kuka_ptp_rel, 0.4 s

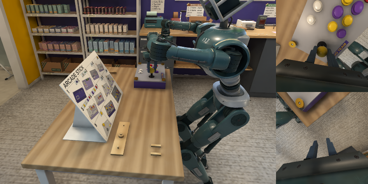R joints 101 95 -90 124 -85 99 -37, 311 -409 122, 0 0 -100, 92 -38 0, 29. L joints 98 6 -93 93 -83 87 -163, 397 -55 102, 0 0 -100, -93 -36 0, 33. Torso joints 326. Base. Camera 373 1076 572, 9 -87 -49, -100 -10 0

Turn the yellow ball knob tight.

R: PTP_REL {A1 0.01, A2 0.11, A3 0.01, A4 0.05, A5 0.00, A6 -0.01, A7 -0.06}
L: PTP_REL {A1 -0.08, A2 0.11, A3 0.10, A4 0.02, A5 0.17, A6 -0.12, A7 0.08}
L: GRIP(47.5)
